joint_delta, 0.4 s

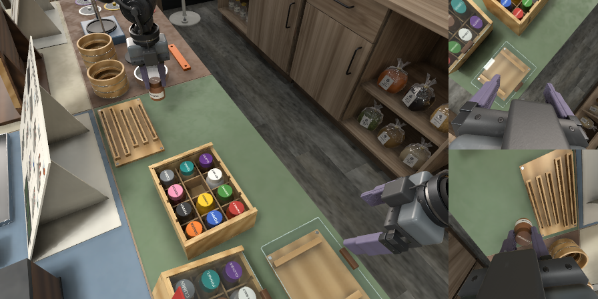R joints -18 67 -39 124 -47 -48 73, 158 -312 933, 0 0 -100, 58 -81 0, 33. L joints 30 40 -42 79 -80 -16 1, 430 228 968, -11 -41 -91, -97 25 0, 94. Torso joints 652. Base. Camera 711 61 1415, -61 -19 -77, -31 95 1

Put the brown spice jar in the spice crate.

R593441483498350477437496 B500500500
